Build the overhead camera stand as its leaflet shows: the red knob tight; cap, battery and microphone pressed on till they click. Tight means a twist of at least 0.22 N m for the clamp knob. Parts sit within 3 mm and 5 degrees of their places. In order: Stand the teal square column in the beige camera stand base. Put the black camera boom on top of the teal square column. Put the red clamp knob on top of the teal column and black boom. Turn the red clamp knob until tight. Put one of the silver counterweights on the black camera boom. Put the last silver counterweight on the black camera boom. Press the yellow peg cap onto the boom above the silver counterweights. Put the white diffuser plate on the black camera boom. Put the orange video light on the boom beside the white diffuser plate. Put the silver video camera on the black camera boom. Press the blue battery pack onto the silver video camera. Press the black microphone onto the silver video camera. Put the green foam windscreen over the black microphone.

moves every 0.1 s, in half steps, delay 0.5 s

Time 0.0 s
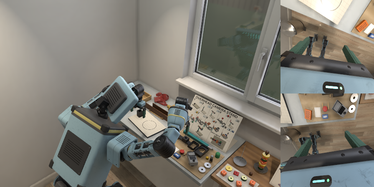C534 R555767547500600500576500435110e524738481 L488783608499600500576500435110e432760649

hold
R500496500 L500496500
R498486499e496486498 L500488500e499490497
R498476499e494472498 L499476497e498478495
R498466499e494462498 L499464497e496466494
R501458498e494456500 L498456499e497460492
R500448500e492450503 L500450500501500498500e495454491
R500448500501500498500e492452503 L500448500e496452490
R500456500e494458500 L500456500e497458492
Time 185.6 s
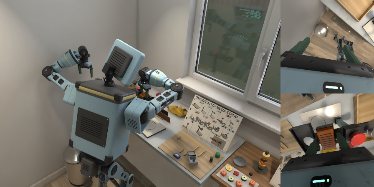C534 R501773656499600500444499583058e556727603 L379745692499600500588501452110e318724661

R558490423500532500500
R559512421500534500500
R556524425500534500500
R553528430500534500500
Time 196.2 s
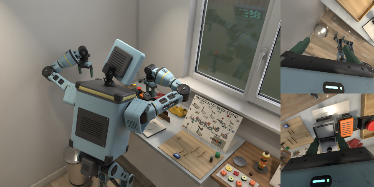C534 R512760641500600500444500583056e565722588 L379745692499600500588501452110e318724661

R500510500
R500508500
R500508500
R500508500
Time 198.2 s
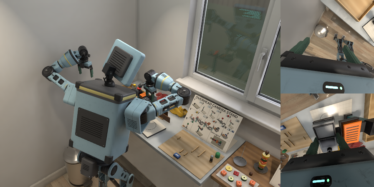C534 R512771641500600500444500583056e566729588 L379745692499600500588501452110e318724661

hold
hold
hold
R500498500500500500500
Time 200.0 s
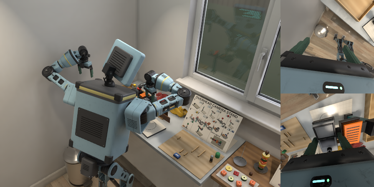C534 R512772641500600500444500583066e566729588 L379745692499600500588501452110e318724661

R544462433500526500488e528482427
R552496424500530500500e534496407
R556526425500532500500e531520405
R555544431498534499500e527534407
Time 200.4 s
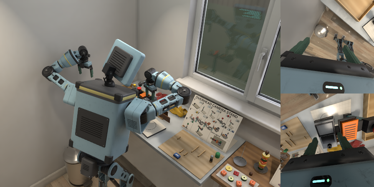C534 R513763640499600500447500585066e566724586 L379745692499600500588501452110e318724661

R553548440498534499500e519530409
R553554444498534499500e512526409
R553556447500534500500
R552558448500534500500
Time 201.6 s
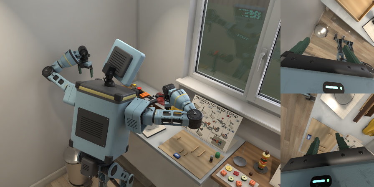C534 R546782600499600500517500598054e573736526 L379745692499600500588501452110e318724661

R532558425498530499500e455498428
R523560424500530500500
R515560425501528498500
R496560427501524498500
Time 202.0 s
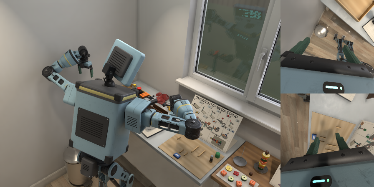C534 R556795585499600500542500591054e565736507 L379745692499600500588501452110e318724661

R479558435500520500500
R482554452500518500500
R493550468500514500500e491502492
R500540483
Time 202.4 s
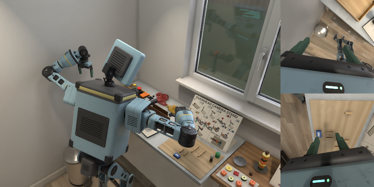C534 R562808569499600500563501578054e555734493 L379745692499600500588501452110e318724661

R502526494
R498514499
hold
hold
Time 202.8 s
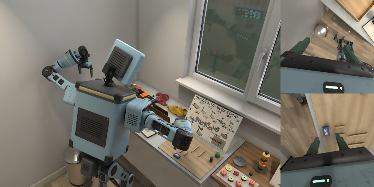C534 R560821556500600500574500568054e549732488 L379745692499600500588501452110e318724661

hold
R501510498498502499500
R501522498
R502532501500504500500
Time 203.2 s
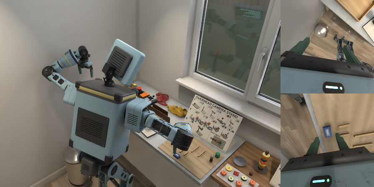C534 R560826555499600500575500567054e550733488 L379745692499600500588501452110e318724661

R502538501
R502536501
R500530500
R500522500
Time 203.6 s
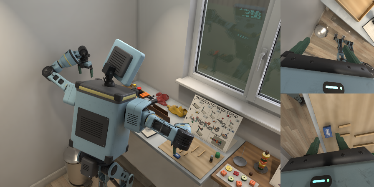C534 R560828554500600499575501566054e552733490 L379745692499600500588501452110e318724661

R500514500
hold
hold
R500500500500500500460
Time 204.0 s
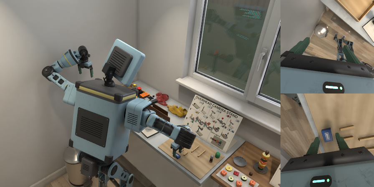C534 R560836555500600500576500565054e556735494 L379745692499600500588501452110e318724661

R500500500500500500460
R500500500500500500460
R500500500500500500464
hold
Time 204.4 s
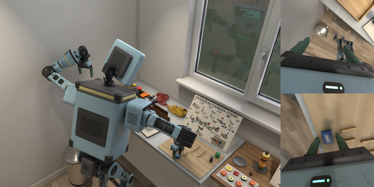C534 R560838555500600500576500565054e556735495 L379745692499600500588501452110e318724661

hold
hold
hold
R500482500e487502487
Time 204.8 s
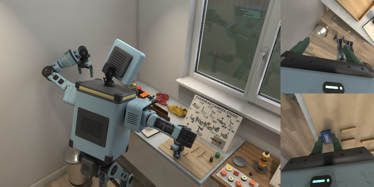C534 R560838555500600500576500565030e556735495 L379745692499600500588501452110e318724661

R502462504
R509440516501502498500
R517422531
R517416546
R511418558499502502500e518512520
R499420565e527514531
R489420570500502500500e535508541
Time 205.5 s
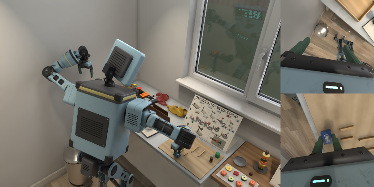C534 R561832555500600500576500565030e553734491 L379745692499600500588501452110e318724662

R479424570500502500500e539510553
R475426572500502500500
R469430571500504500500
R463428572
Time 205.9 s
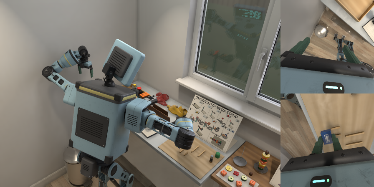C534 R563813566500600500577500563030e556735494 L379745692499600500588501452110e318724661

R456428567500502500500
R454428563500504500500
R449430560
R443430558501502503500
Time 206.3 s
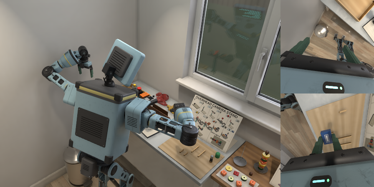C534 R558796581500600500578500562030e565736507 L379745692499600500588501452110e318724661

R440432556501502503500e518468595
R438436555500504500500
R433442556
R428448560502502501500
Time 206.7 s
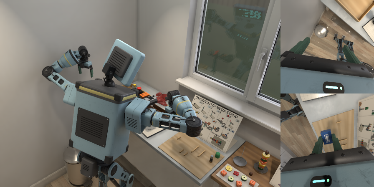C534 R549780596501600500580499560030e573734526 L379745692499600500588501452110e318724661

R427458564502502501500
R426470568502502501500e475460607
R427484571502502501500
R431496569502502501500
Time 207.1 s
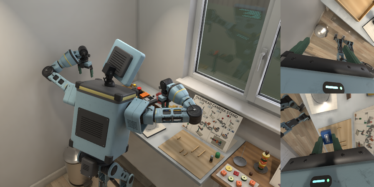C534 R535766608500600500581500558030e576727549 L379745692499600500588501452110e318724661

R444508561
R459510552500502500500
R476516535
R489518517
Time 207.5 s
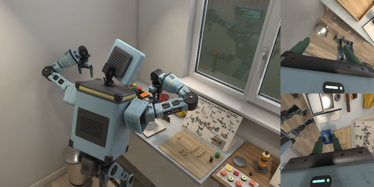C534 R519757623500600500582500557030e571719573 L379745692499600500588501452110e318723661

R497512505
hold
hold
hold
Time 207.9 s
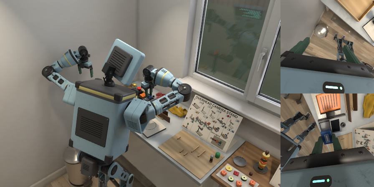C534 R508759635500600500583500556030e565719587 L379745692499600500588501452110e318723661

hold
R498500499501500503500
R498504499
R500508500499500502500
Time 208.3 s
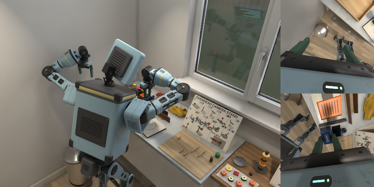C534 R507761637500600500583500556030e565720588 L379745692499600500588501452110e318723661

R500510500
R499510502
R500510500
R500508500
R500506500
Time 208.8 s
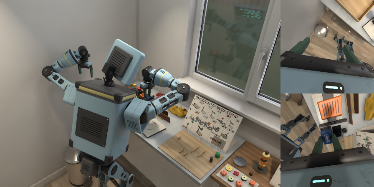C534 R507762637498600500583501556030e565720588 L379745692499600500588501452110e318723661

R500504500
R500504500
R500506500
R500506500
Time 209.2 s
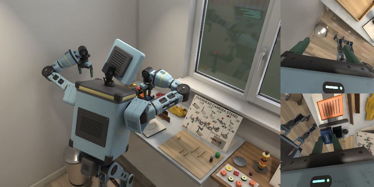C534 R507764637498600500583502556030e565722588 L379745692499600500588501452110e318723661

R500504500
R500504500
R500506500
R500508500
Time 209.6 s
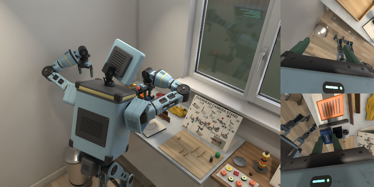C534 R507765637498600500583502556030e565722588 L379745692499600500588501452110e318723661

R499510502
R499510502
R499514502
R499500502
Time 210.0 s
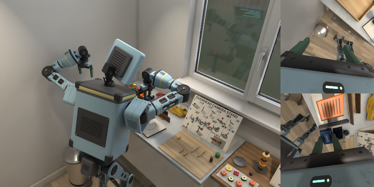C534 R507766637499600500583501556030e565723588 L379745692499600500588501452110e318723661

hold
hold
hold
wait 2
R499502502500500500514
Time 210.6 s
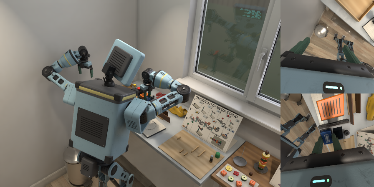C534 R507766637499600499583501556030e565723588 L379745692499600500588501452110e318723661

R499502502500500500513
hold
hold
hold
hold
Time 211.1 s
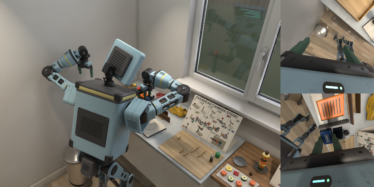C534 R507766636499600500583501556030e565723588 L379745692499600500588501452110e318723661

R500482500
R505464496
R521452483
R543450466
R561468450
R573496439
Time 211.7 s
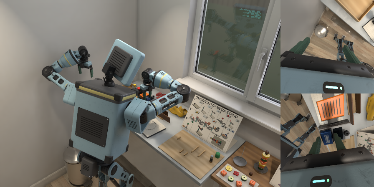C534 R507766637499600499583501556043e565722588 L379745692499600500588501452110e318723661

R578516435e535520396
R577526437
R576532438
R573538439
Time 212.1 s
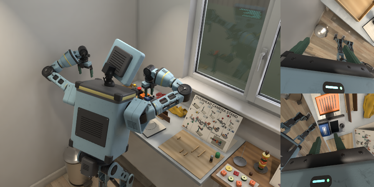C534 R513755632499600500583501556043e569720578 L379745692499600500588501452110e318723661

R573540439
R572542440
R572544440
R572544440
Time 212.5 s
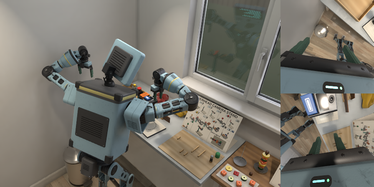C534 R530759617499600500583501556043e575726555 L379745692499600500588501452110e318723661

R572544440
R572544440
R572544440
R572544440
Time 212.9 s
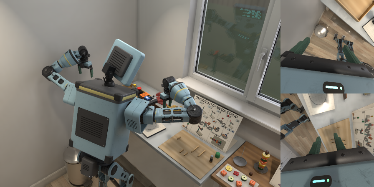C534 R546768604498600500583501556043e574732532 L379745692499600500588501452110e318723661

R572544440
R572544440e472504452
R572544440e473506458
R571542442e476504464
